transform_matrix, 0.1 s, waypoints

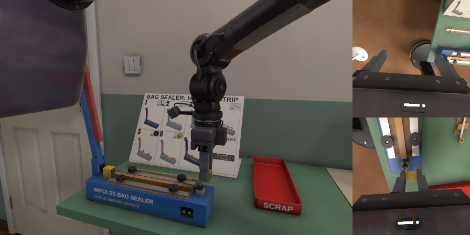R 375 -244 108, 0 0 -100, 100 -2 0, 23. L 494 288 347, 0 0 -100, 0 -100 0, 110. Base. Camera -130 -349 341, 92 33 -18, 34 -94 0
right matrix: 0.020 1.000 0.004 0.375 1.000 -0.020 -0.003 -0.244 -0.002 0.004 -1.000 0.108; gripper: 0.023
left matrix: 1.000 0.000 -0.002 0.494 0.000 -1.000 0.000 0.288 -0.002 0.000 -1.000 0.347; gripper: 0.110
base: 0.000 0.000 0.000

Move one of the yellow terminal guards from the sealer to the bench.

right matrix: 0.017 1.000 -0.005 0.427 1.000 -0.017 0.001 -0.276 0.001 -0.005 -1.000 0.092; gripper: 0.018
left matrix: 1.000 0.000 -0.001 0.494 0.000 -1.000 0.000 0.288 -0.001 0.000 -1.000 0.347
